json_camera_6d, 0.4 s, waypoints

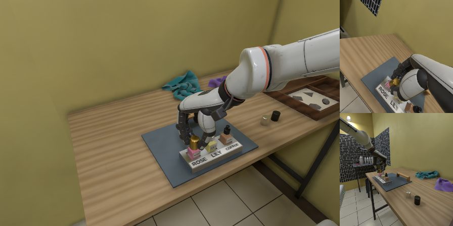R 76 83 599, 3 82 58, -70 -39 59, 20, tips 22 45 176, 34 87 178, 8 85 178, -14 59 80, -31 59 73. Camera 513, -3 -82 -58
{"arm": {"position": [0.076, 0.083, 0.599], "rotation": [-0.711, 0.424, -0.560, -0.702, -0.392, 0.594], "gripper": 0.020, "thumb": [0.022, 0.045, 0.176], "index": [0.034, 0.087, 0.178], "middle": [0.008, 0.085, 0.178], "ring": [-0.014, 0.059, 0.080], "little": [-0.031, 0.059, 0.073]}}

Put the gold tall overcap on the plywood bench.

{"arm": {"position": [0.075, 0.081, 0.599], "rotation": [-0.614, 0.466, -0.638, -0.789, -0.332, 0.517], "gripper": 0.005, "thumb": [0.023, 0.057, 0.173], "index": [0.032, 0.079, 0.176], "middle": [0.009, 0.081, 0.176], "ring": [-0.015, 0.062, 0.079], "little": [-0.031, 0.060, 0.072]}}
